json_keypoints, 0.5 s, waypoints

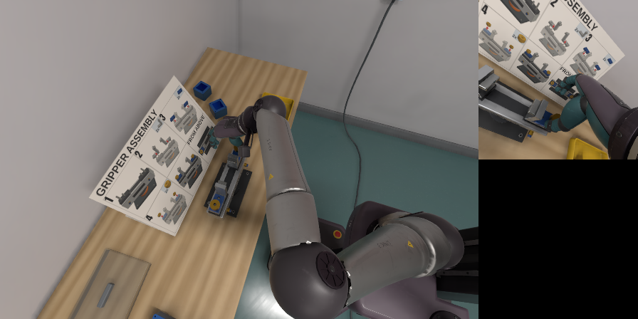R 568 -141 144, -1 0 -100, 100 -2 -1, 69, tips 16 1 124, 24 85 126, 6 85 125, -10 40 66, -22 39 59. Camera 418 182 764, 14 -43 -89, -95 -32 0
{"arm": {"points": [569.0, -141.5, 264.1, 523.4, -140.7, 144.4, 612.9, -142.2, 143.8], "thumb": [16.0, 0.9, 124.1], "index": [23.8, 85.3, 125.6], "middle": [6.4, 85.5, 125.3], "ring": [-10.1, 39.8, 65.7], "little": [-21.7, 38.9, 59.3]}}

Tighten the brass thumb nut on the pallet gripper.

{"arm": {"points": [584.2, -166.3, 263.3, 545.1, -165.4, 143.4, 622.5, -166.8, 143.2], "thumb": [12.8, 13.5, 124.2], "index": [23.7, 85.5, 125.6], "middle": [5.7, 85.8, 126.0], "ring": [-10.1, 39.8, 66.0], "little": [-21.5, 38.9, 59.3]}}
